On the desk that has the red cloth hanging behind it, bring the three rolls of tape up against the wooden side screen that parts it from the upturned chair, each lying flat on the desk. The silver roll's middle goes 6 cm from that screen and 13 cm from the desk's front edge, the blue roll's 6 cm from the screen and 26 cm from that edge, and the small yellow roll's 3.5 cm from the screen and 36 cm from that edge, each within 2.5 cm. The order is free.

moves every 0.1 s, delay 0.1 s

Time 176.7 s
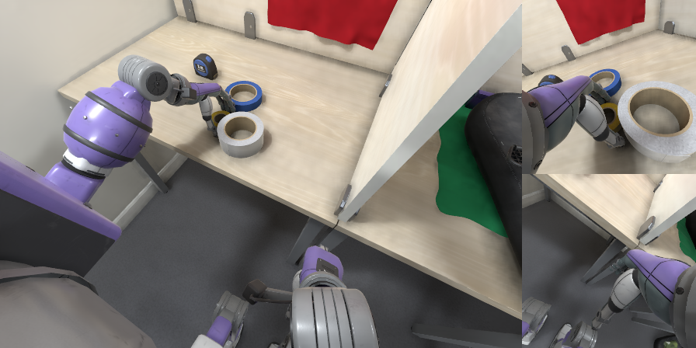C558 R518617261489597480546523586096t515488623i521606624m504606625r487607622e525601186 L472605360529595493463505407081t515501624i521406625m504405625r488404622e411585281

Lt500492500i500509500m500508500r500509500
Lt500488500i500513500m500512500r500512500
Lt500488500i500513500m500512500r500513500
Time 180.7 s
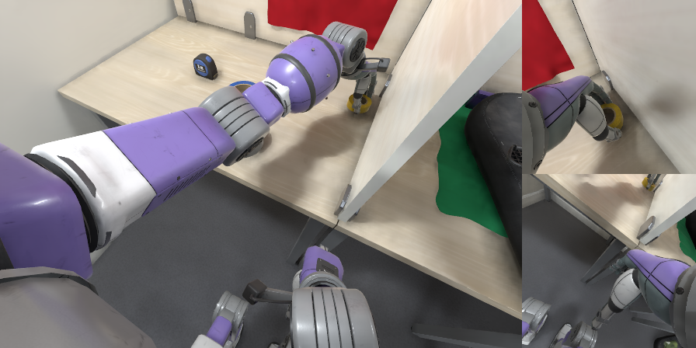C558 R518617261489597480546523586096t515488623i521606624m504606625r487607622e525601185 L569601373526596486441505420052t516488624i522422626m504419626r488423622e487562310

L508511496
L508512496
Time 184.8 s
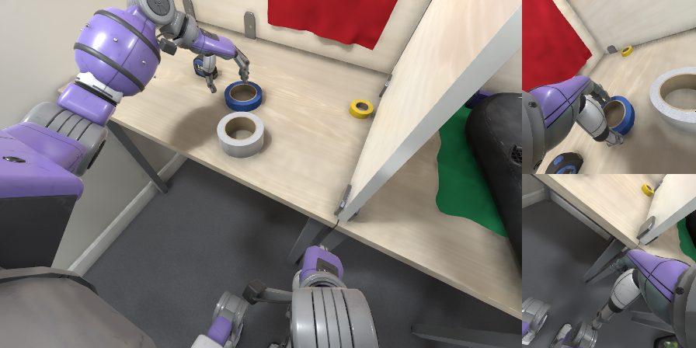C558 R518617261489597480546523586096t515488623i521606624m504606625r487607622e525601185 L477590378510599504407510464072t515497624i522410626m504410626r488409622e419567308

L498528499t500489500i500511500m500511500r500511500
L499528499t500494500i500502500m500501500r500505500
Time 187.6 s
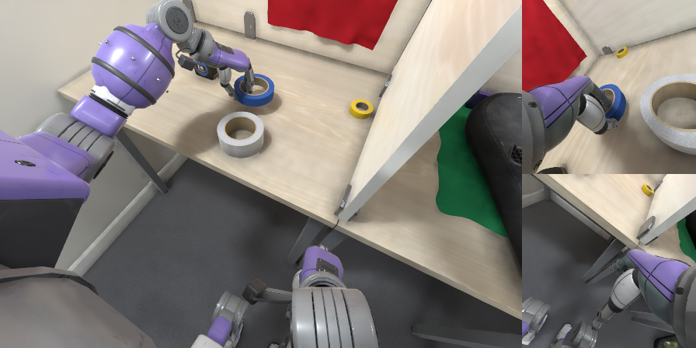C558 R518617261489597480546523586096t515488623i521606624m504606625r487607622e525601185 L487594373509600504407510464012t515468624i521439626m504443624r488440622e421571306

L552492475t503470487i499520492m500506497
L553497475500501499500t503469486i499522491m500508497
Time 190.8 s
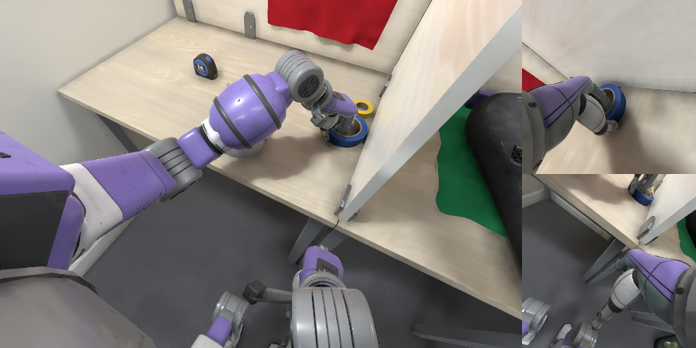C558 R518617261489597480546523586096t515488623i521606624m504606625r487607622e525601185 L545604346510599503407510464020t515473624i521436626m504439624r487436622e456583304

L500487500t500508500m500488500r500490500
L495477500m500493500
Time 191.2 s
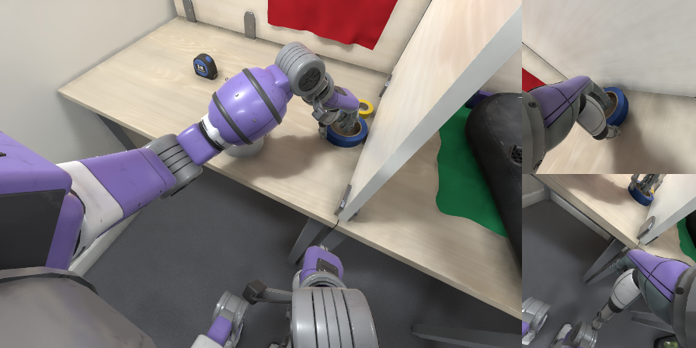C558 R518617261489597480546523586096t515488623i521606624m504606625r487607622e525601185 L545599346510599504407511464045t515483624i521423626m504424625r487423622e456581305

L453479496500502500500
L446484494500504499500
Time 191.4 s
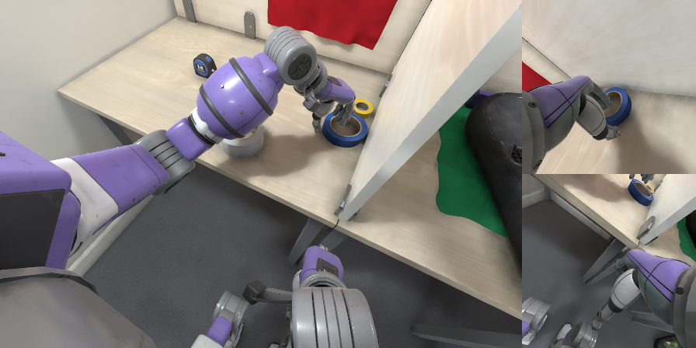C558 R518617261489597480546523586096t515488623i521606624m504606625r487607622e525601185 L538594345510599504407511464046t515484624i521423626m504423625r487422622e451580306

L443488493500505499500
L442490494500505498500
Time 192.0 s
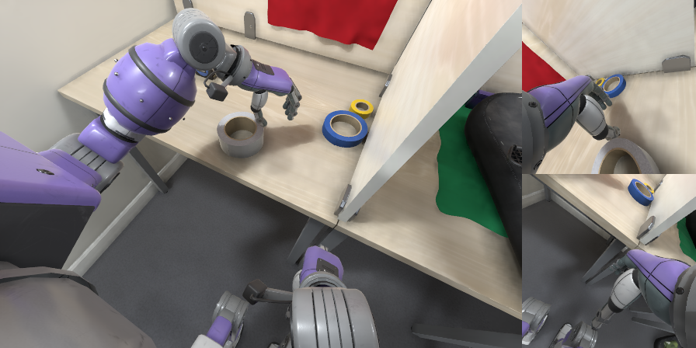C558 R518617261489597480546523586096t515488623i521606624m504606625r487607622e525601185 L504586342514599504405515473046t515484624i521423626m504423625r487422622e420576300

L447496494499505499500
L452496496500504499500
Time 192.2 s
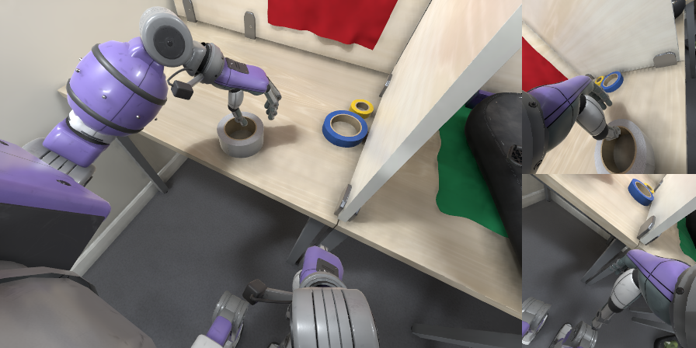C558 R518616261489597480546523586096t515488623i521606624m504606625r487607622e525601185 L493585341515599504404516477046t515484624i521423626m504423625r487422622e410574295

L462498497
L474500498499501500500
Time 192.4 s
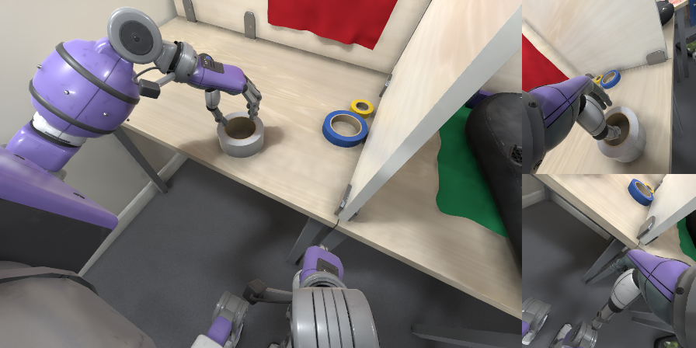C558 R518616261489597480546523586096t515488623i521606624m504606625r487607622e525601186 L483584340517599504404517480046t515484624i521423626m504423625r487422622e403572290

L487500499
hold
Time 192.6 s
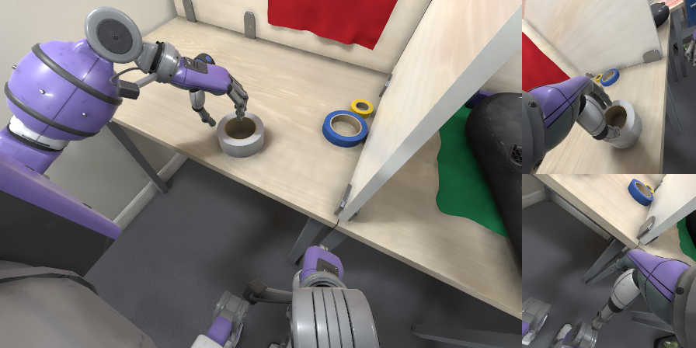C558 R518616261489597480546523586096t515488623i521606624m504606625r487607622e525601186 L478584339517598504404517480046t515484624i521423626m504423625r487422622e400571287

hold
L497514499
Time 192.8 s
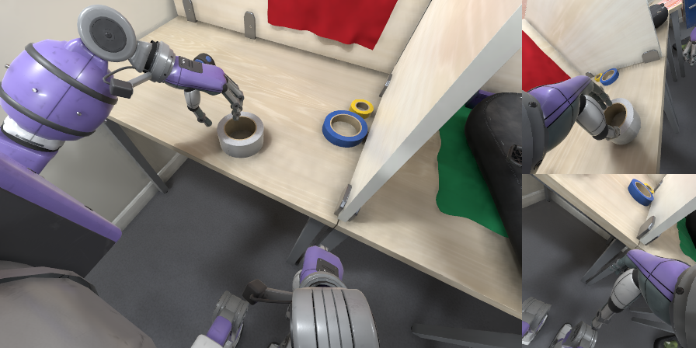C558 R518616261489597480546523586096t515488623i521606624m504606625r487607622e525601186 L477584339517598503403517480046t515484624i521423626m504423625r487422622e399570286

L495527498
L495534498
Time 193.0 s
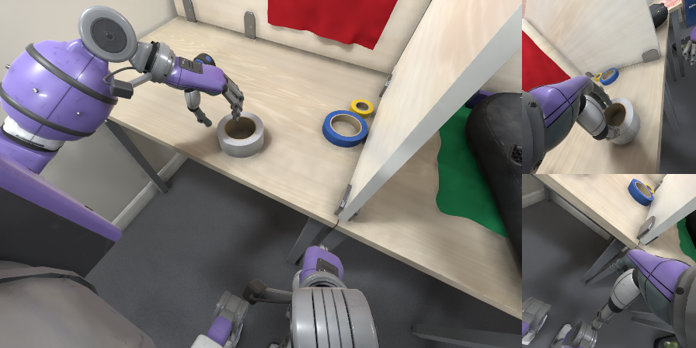C558 R518616261489597480546523586096t515488623i521606624m504606625r487607622e525601186 L476586339517599503403517480046t515484624i521423626m504423625r487422622e399571285

L497533499
L499527499
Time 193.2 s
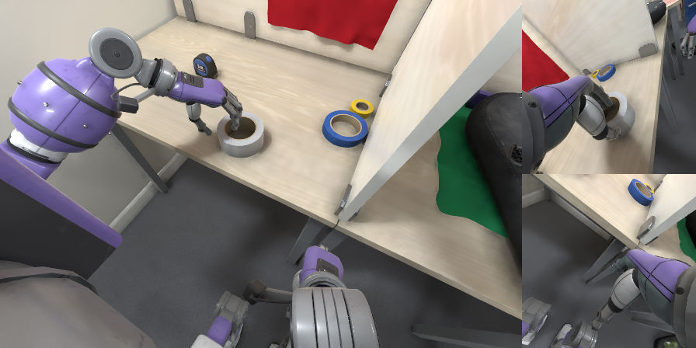C558 R518616261489597480546523586096t515488623i521606624m504606625r487607622e525601186 L475591338517599503403517480046t515484624i521423626m504423625r487422622e399574282

L500519499e504509492
L500509500
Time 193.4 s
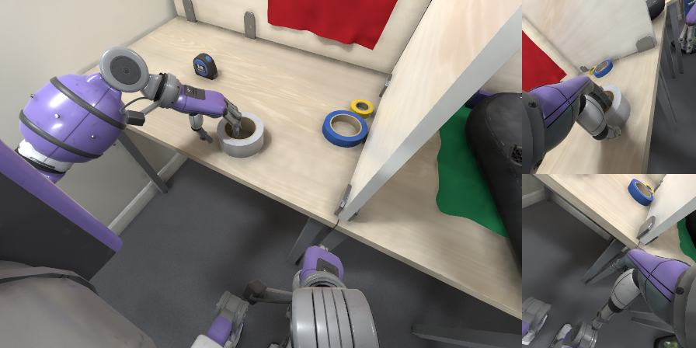C558 R518616261489597480546523586096t515488623i521606624m504606625r487607622e525601186 L475599338517599502403517480046t515484624i521423626m504423625r487422622e400576279

hold
hold
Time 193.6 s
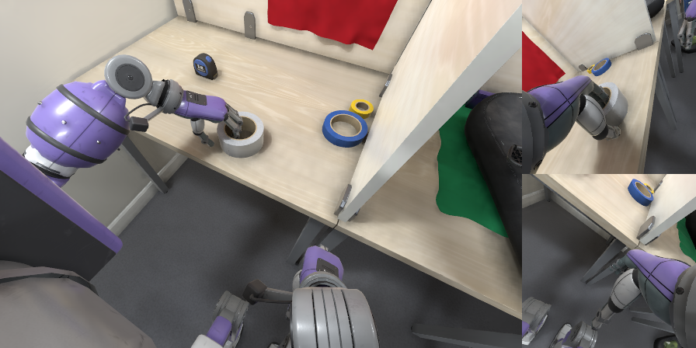C558 R518616261489597480546523586096t515488623i521606624m504606625r487607622e525601186 L475601338517599503403517480046t515484624i521423626m504423625r487422622e401577278

hold
L500501500t500494500i500506500m500506500r500506500
Lt500488500i500512500m500511500r500512500
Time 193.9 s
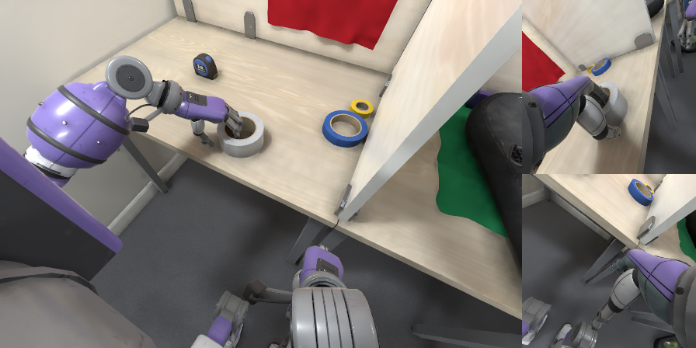C558 R518616261489597480546523586096t515488623i521606624m504606625r487607622e525601186 L475601338517599503403517480046t515484624i521423626m504423625r487422622e401577278

L501501500t500488500i500513500m500512500r500513500
Lt500490500i500513500m500512500r500513500
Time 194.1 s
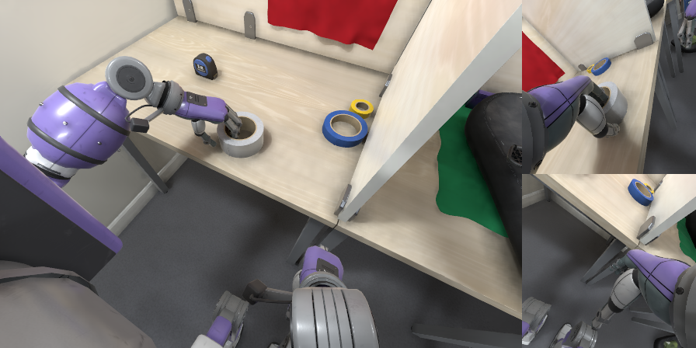C558 R518616261489597480546523586096t515488623i521606624m504606625r487607622e525601186 L475601338517599503403517480031t515476624i521430626m504431625r487431622e401577278

Lt500491500i500499499m500505500r500506500
Lt500503500i500496499m500505500r500505499
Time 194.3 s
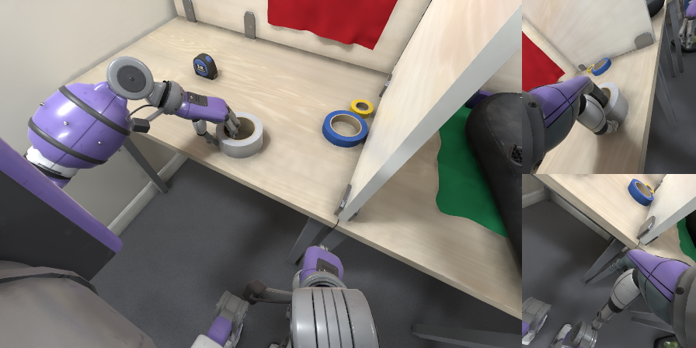C558 R518616261489597480546523586096t515488623i521606624m504606625r487607622e525601186 L475601338517599503403517480020t515472624i521435626m504437626r487438622e401577278

Lt501495498i500509498m500501499
Lt502482494i500518496m500505498r501504498
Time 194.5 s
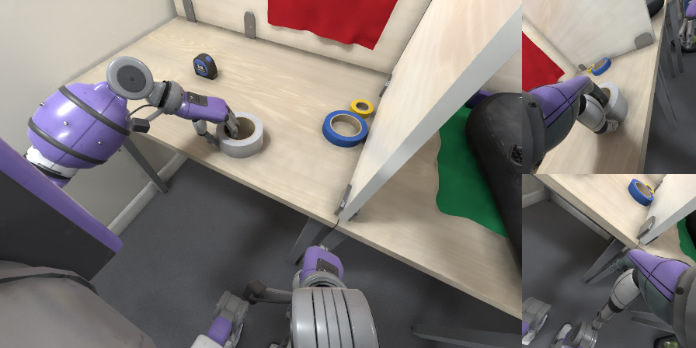C558 R518616261489597480546523586096t515488623i521606624m504606625r487607622e525601186 L475601338517599503403517480021t515472625i521432625m504439625r487439622e401577278

Lt503473490i499521494m500506497r501505498
Lt502475491i499517494m500505498r501504499
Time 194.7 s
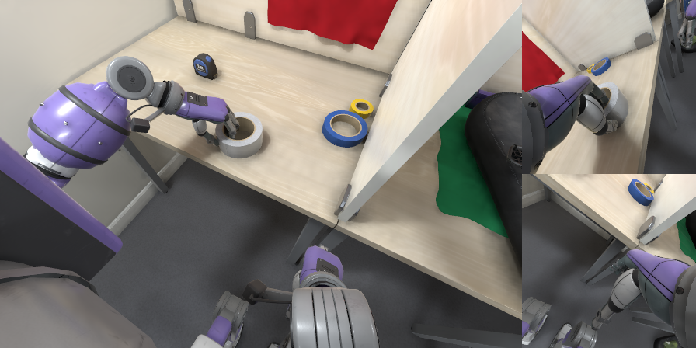C558 R518616261489597480546523586096t515488623i521606624m504606625r487607622e525601186 L475601338517599503403517480017t515471624i521437626m504442624r487440621e401577278

Lt502474490i499518494
Lt502474490
L500499500t502473489i500519493m500504498r500505498
L503491500
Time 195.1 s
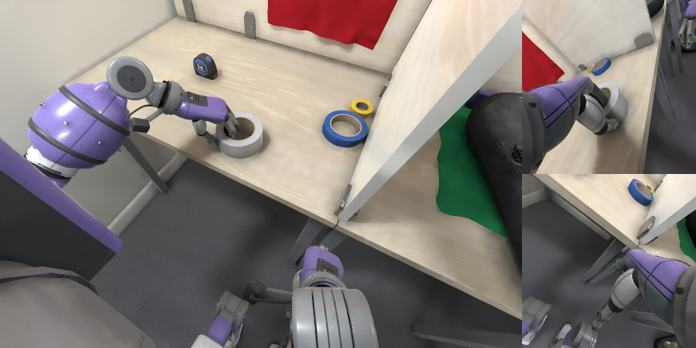C558 R518616261489597480546523586096t515488623i521606624m504606625r487607622e525601186 L475601338517599503403517480015t515470624i521437626m504442624r488440622e401577278

L507481498t502472489i499520493
L519475493t503470488i498521492m500505498
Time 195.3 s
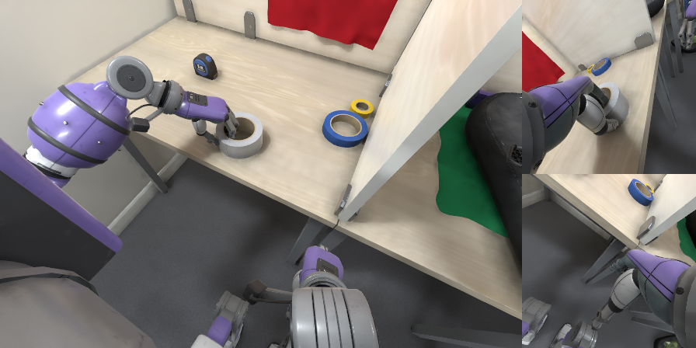C558 R518616261489597480546523586096t515488623i521606624m504606625r487607622e525601185 L475600338517599503403517480015t516470624i522437626m504442624r488440622e401577279

L532475488t503467485i498523491m501506497r500506498
L541482486
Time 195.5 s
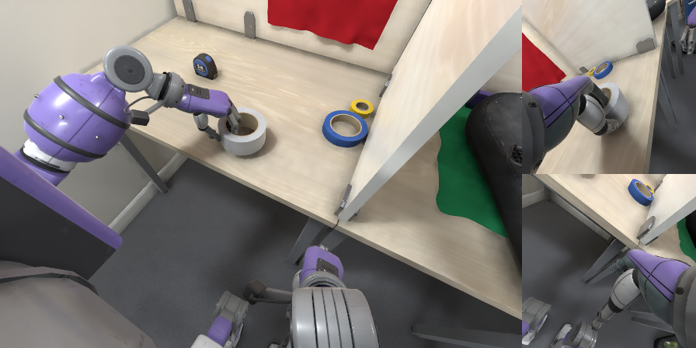C558 R518616261489597480546523586096t515488623i521606624m504606625r487607622e525601186 L479595337516599503403517480015t516470624i521437626m504442624r487440622e401576281

L545490486501501499500t503468486e524509519
L547496484m500506497r501506498e530515516
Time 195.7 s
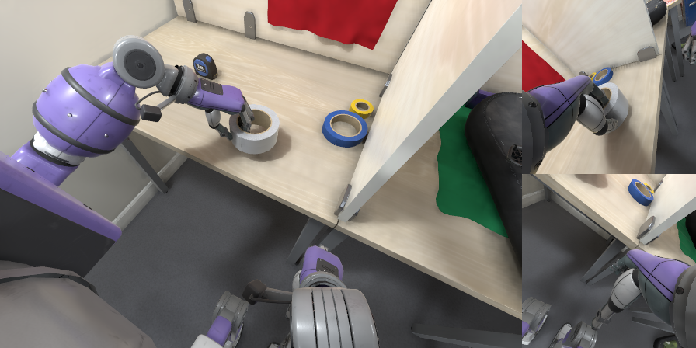C558 R518616261489597480546523586096t515488623i521606624m504606625r487607622e525601186 L487591334516599503403516480015t516469623i520437626m505442624r487440622e404576286

L546500483e532516513
L548504482e535516511
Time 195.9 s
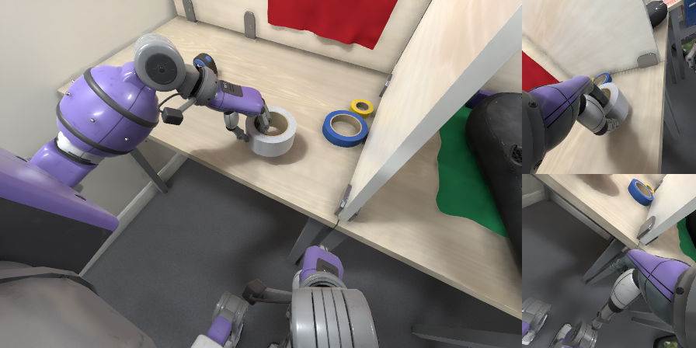C558 R518616261489597479546523586096t515488623i521606624m504606625r487607622e525601186 L496590331516599503403516481015t516469624i520437626m505442624r487440622e410578289

L547507483e537516508
L545509484e537516504
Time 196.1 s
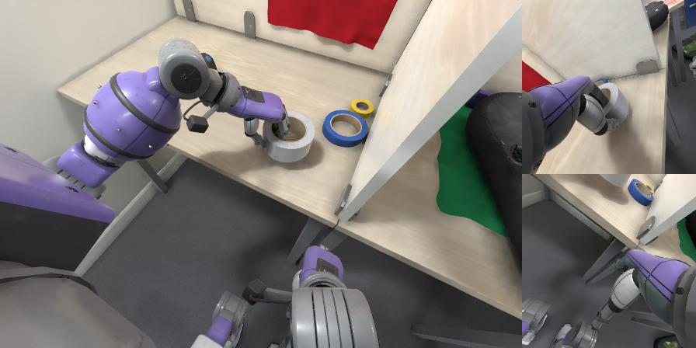C558 R518616261489597480546523586096t515488623i521606624m504606625r487607622e525601186 L506591327516599503403516481015t516469624i520437626m504442624r488440622e417582292

L540510486
L531509489
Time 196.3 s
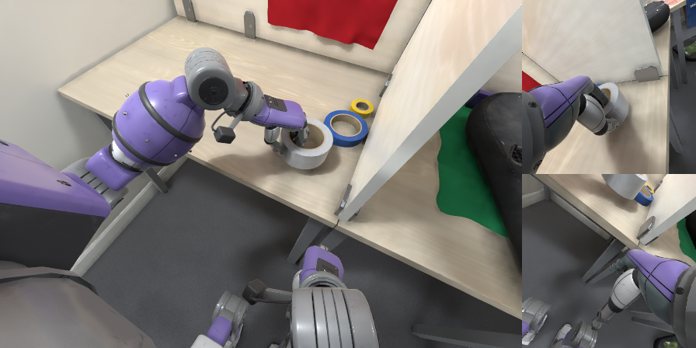C558 R518616261489597480546523586096t515488623i521606624m504606625r487607622e525601186 L516593324516599503403517481015t516469624i520437626m504442624r488440622e425585293

L522508492
L511504496
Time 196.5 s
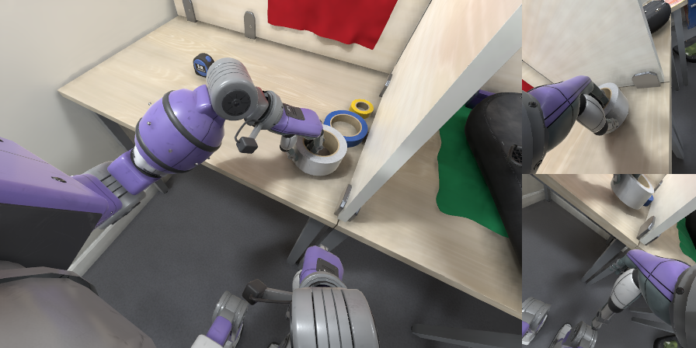C558 R518616261489597480546523586096t515488623i521606624m504606625r487607622e525601186 L523596322516599503403517481015t516469624i520437626m504442624r488440622e431587293

L504501498
hold
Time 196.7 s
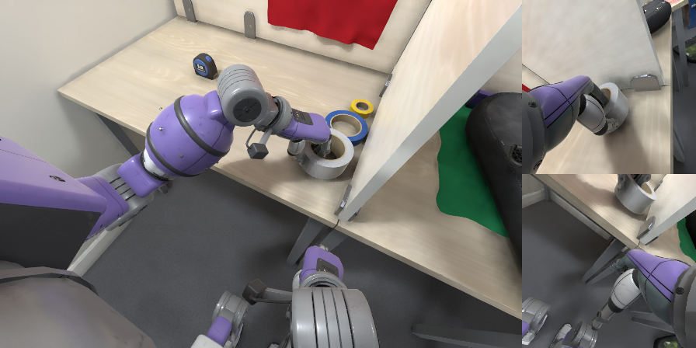C558 R518616261489597480546523586096t515488623i521606624m504606625r487607622e525601186 L525597321517599503403517481015t516469624i520437626m504442624r488440622e433588293

hold
L505505498
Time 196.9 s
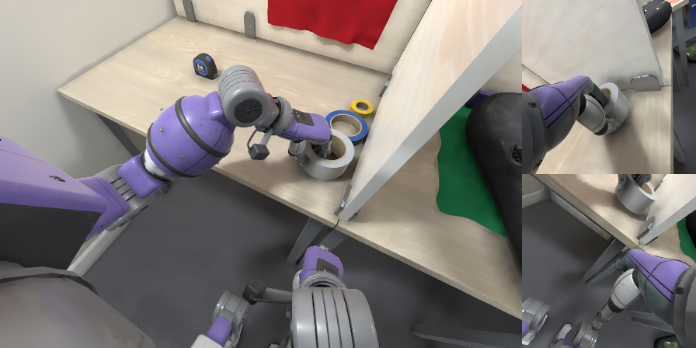C558 R518616261489597480546523586096t515488623i521606624m504606625r487607622e525601186 L526597320517599503403517481015t516469624i520437626m504442624r488440622e433588293

L509510496
L509512495
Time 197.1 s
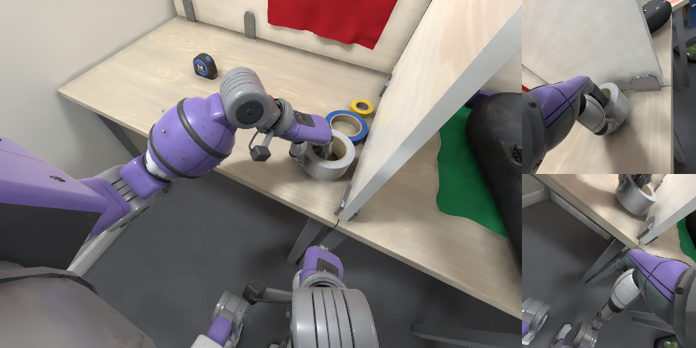C558 R518616261489597480546523586096t515488623i521606624m504606625r487607622e525601186 L527598320517599503403517481015t516469624i520437626m504442624r488440622e434589293

L504509498t501469486i500524490
L501505499
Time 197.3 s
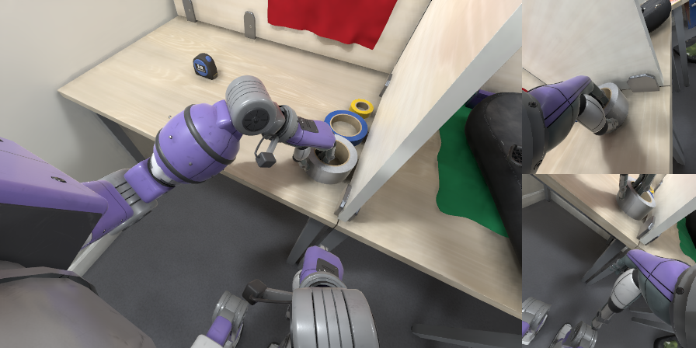C558 R518616261489597480546523586096t515488623i521606624m504606625r487607622e525601186 L528601319517599503403517481015t516469624i520437626m504442624r488440622e435590291

hold
Li496521491m500505498
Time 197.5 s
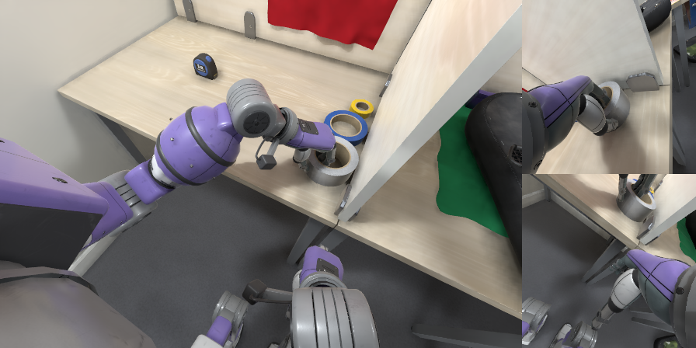C558 R518616261489597480546523586096t515488623i521606624m504606625r487607622e525601186 L529601319517598503403517481015t516470624i524438626m505443624r488439622e435590291

hold
Lt501474491i497515494m500503499r500505498
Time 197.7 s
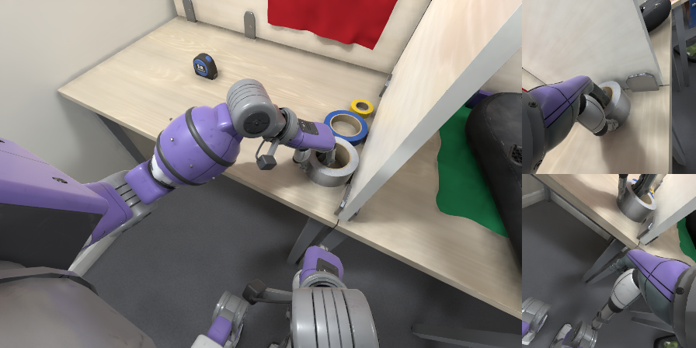C558 R518616261489597480546523586096t515488623i521606624m504606625r487607622e525601186 L529601319517598503403517481015t515471624i523439626m504443624r488439622e435590291

Lt501491498i500505498m500501499r500502499
L500500500t501501500i501500500m500500499r500499500
Lt500502500i501499500m500499500r500499500
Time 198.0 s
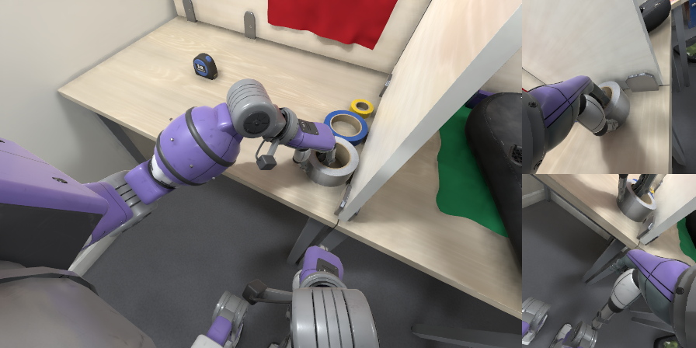C558 R518616261489597480546523586096t515488623i521606624m504606625r487607622e525601186 L529601319517598503403517481017t515471624i523438626m504442624r488438622e435590291

L500500500t500502500i501499500m500498500r500498500
Lt500502500i502498500m500497500r500497500
L500498500t500505500i502493500m500493501r500494500
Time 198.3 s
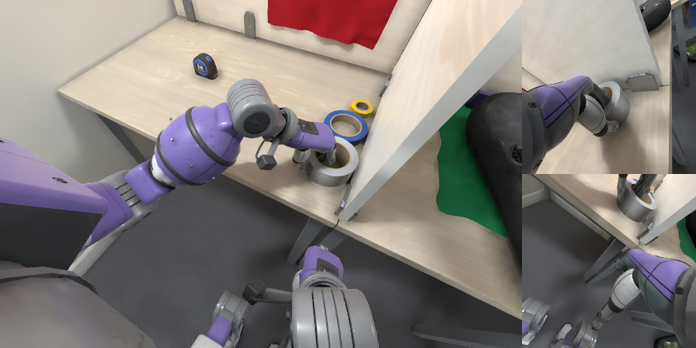C558 R518616261489597480546523586096t515488623i521606624m504606625r487607622e525601186 L529601319517598503403517481020t515474624i524436626m504441624r488437622e435590291

L500490500t500509500i500487499m500487501r500490500
L499480501t500513500i498484499m500484501r500486499
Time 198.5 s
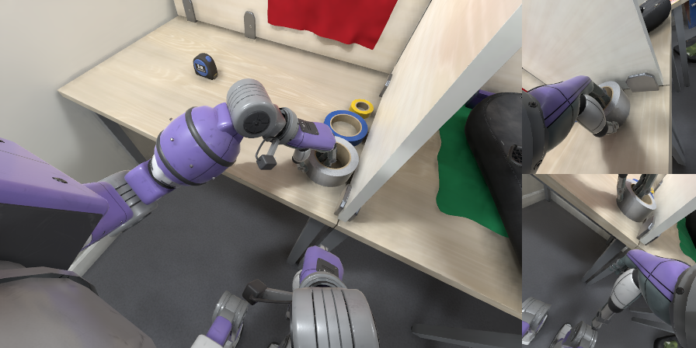C558 R518616261489597480546523586096t515488623i521606624m504606625r487607622e525601186 L529601319517598503403517481024t515475624i525434626m504438624r488434622e435590291

L496468503t500515501i497484500m500483501r500488500
L492461505t500514500i497487500m500483500r500484500
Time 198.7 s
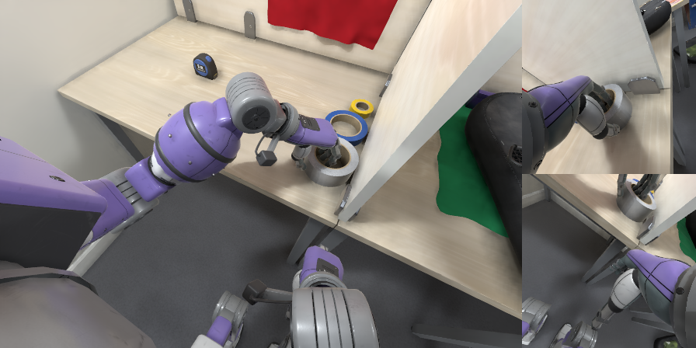C558 R518616261489597480546523586096t515488623i521606624m504606625r487607622e525601186 L529597319517598503403518481041t515482624i524424625m504428625r488426622e436589293

L482460510i498492500m500488500
L473465515t500504500
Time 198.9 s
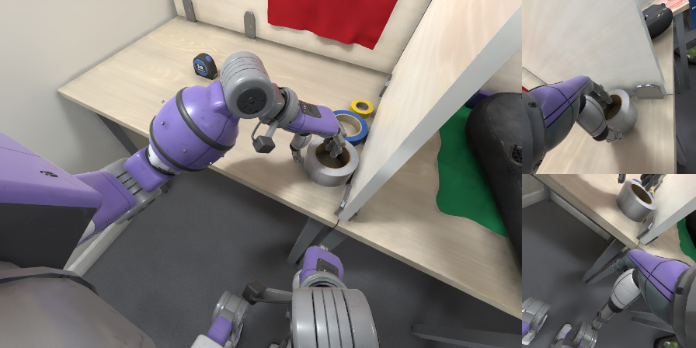C558 R518616261489597480546523586096t515488623i521606624m504606625r487607622e525601186 L527589320517598503403518481061t515492625i522414626m504417625r488418622e436587297

L467470518
L467477518e482486507
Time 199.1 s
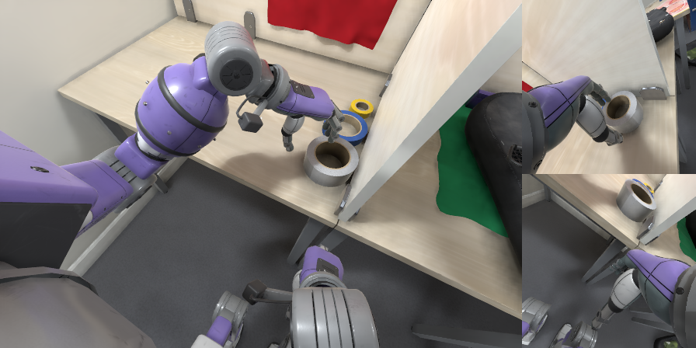C558 R518616261489597480546523586096t515488623i521606624m504606625r487607622e525601186 L522582323517598504403518481070t515496624i521411625m504411625r488411622e434583300

L473487515
L481494510
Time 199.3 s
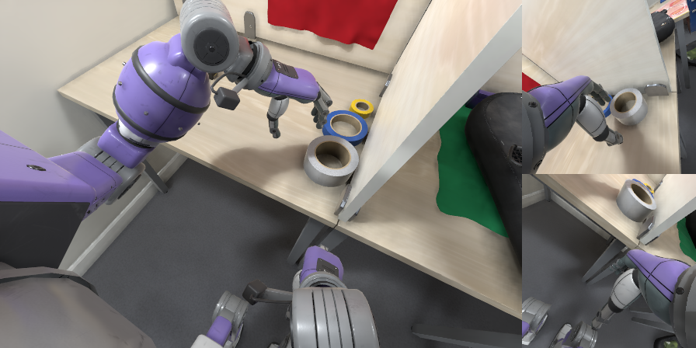C558 R518616261489597480546523586096t515488623i521606624m504606625r487607622e525601186 L515576327517598504403518481070t515496625i521411625m504411625r488411622e430580302

L490498506
hold
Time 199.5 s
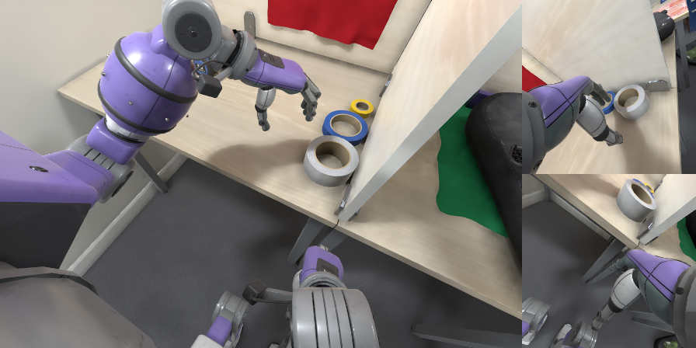C558 R518616261489597480546523586096t515488623i521606624m504606625r487607622e525601186 L510575329517598503403518481070t515496625i521411625m504411625r488411622e427579302

hold
hold
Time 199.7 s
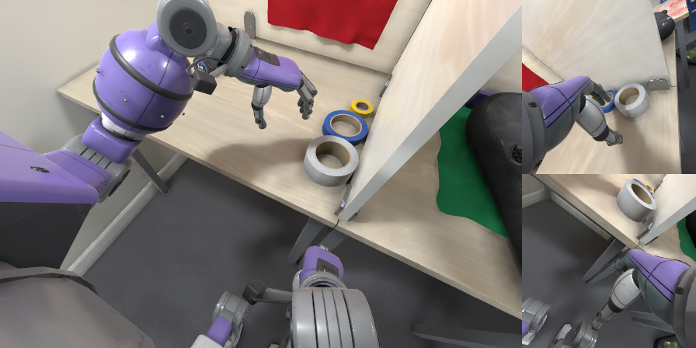C558 R518616261489597480546523586096t515488623i521606624m504606625r487607622e525601186 L510575330517598503403518481070t515496625i521411625m504411625r488411622e426578302

hold
hold
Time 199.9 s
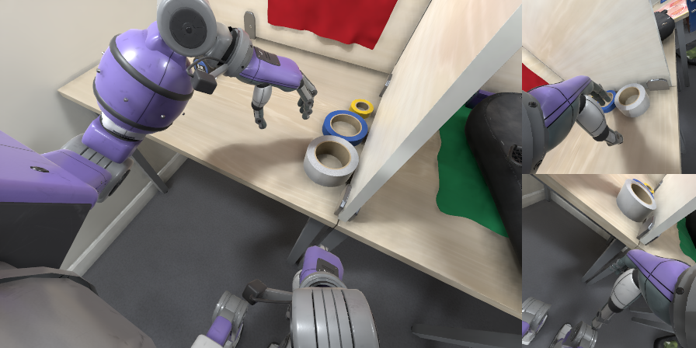C558 R518616261489597480546523586096t515488623i521606624m504606625r487607622e525601186 L510575330517598503403517481070t515496625i521411625m504411625r488411622e426578302

hold
hold
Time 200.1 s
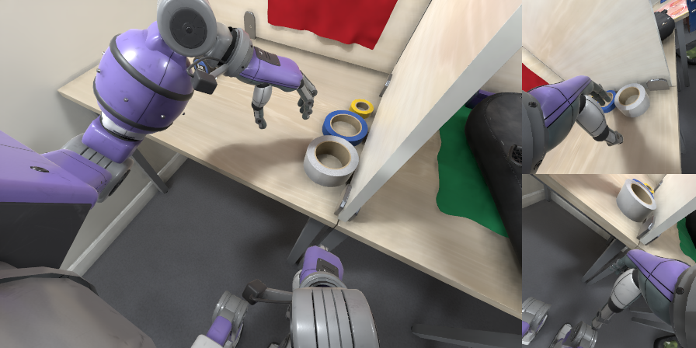C558 R518616261489597480546523586096t515488623i521606624m504606625r487607622e525601186 L510575330517598503403517481070t515496625i521411625m504411625r488411622e426578302

hold
hold
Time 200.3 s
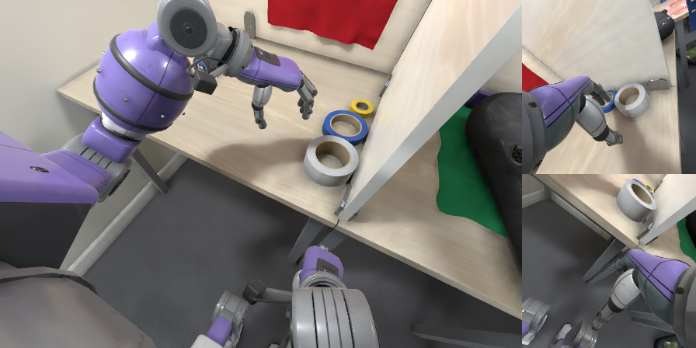C558 R518616261489597480546523586096t515488623i521606624m504606625r487607622e525601186 L510575330517598503403517481070t515496625i521411625m504411625r488411622e426578302

hold
